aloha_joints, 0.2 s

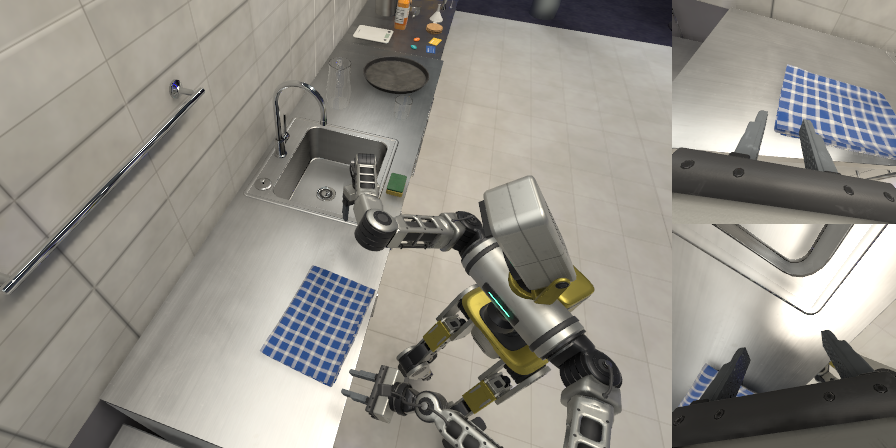R joints 111 5 89 116 72 86 -29, 215 -509 103, 7 7 -100, -100 1 -6, 88. L joints 102 34 -112 112 35 -24 -110, 504 -30 108, 54 -69 -48, -78 -63 3, 40. Torso joints 402. Camera 699 195 1096, -31 -54 -78, -89 46 3
[1.784, 0.600, -1.954, 1.958, 0.617, -0.419, -1.920, 0.37, 1.940, 0.082, 1.553, 2.029, 1.265, 1.495, -0.506, 0.80, 0.402]

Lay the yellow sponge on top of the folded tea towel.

[1.788, 0.609, -1.953, 1.966, 0.616, -0.418, -1.920, 0.37, 1.921, 0.218, 1.489, 2.020, 1.256, 1.486, -0.384, 0.80, 0.403]
